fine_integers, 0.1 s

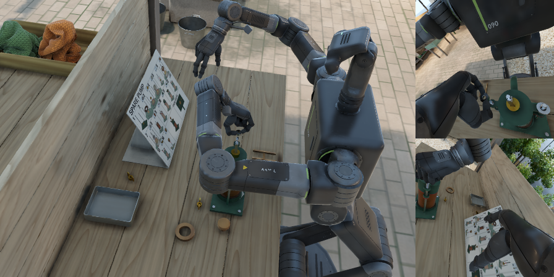R 449 -305 1105, 4 7 -100, 53 85 9, 96, tips 15 -12 123, 24 103 125, 7 106 125, -10 40 66, -21 39 60. L 304 -66 1022, -8 13 -99, 87 49 0, 8, tips 18 -31 107, 18 -62 108, 6 -45 63, -10 -42 56, -22 -42 51. Base. Camera 318 943 2000, 6 -70 -71, -99 -15 6
44939,-30471,110463,8566,29967,1314,9600,1471,-1203,12305,2374,10328,12514,652,10603,12541,-980,4029,6577,-2116,3931,5959,30354,-6559,102167,-15152,-25931,-1130,764,1784,-3067,10656,1800,-6175,10819,635,-4487,6308,-1001,-4247,5613,-2190,-4176,5102,0,0,0

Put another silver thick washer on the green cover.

44971,-30449,110459,8569,29970,1314,9600,1451,-1230,12331,2315,10505,12443,646,10602,12565,-997,4056,6498,-2083,3962,5909,30639,-6549,101049,-15166,-25899,-1110,0,1759,-3316,10490,1897,-5599,10557,636,-4446,6302,-1047,-4192,5661,-2136,-4134,5105,-3,2,0
